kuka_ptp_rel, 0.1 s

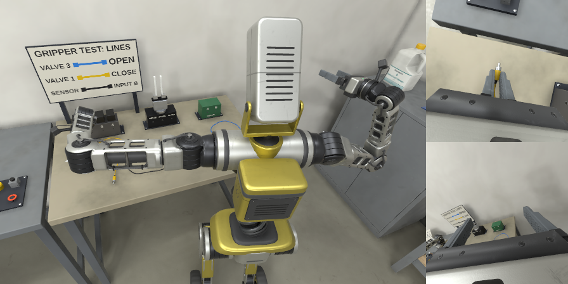R joints 24 58 57 140 -80 85 33, 299 -298 451, 88 47 -7, 45 -86 -24, 110. L joints 83 96 -95 83 -114 84 96, 266 689 69, -20 40 -90, 96 28 -9, 11. Torso joints 385. Base. Camera -490 242 860, 72 -12 -68, -10 -99 7

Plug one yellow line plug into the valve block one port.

L: PTP_REL {A1 -0.66, A2 0.78, A3 0.37, A4 1.69, A5 -0.99, A6 -3.13, A7 -6.11}
L: GRIP(0.0)
